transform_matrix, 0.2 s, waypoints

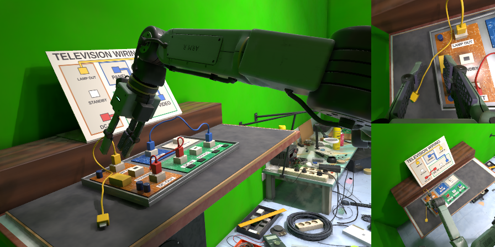R 719 302 129, 52 16 -84, -17 -94 -29, 38. Base. Camera 222 701 308, 58 -78 -22, -81 -58 -8
matrix: 0.840 -0.167 0.516 0.719 -0.288 -0.944 0.163 0.302 0.460 -0.285 -0.841 0.129; gripper: 0.038
base: 0.000 0.000 0.000

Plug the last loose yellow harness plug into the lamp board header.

matrix: 0.912 -0.393 0.114 0.693 -0.409 -0.869 0.278 0.357 -0.010 -0.300 -0.954 0.129
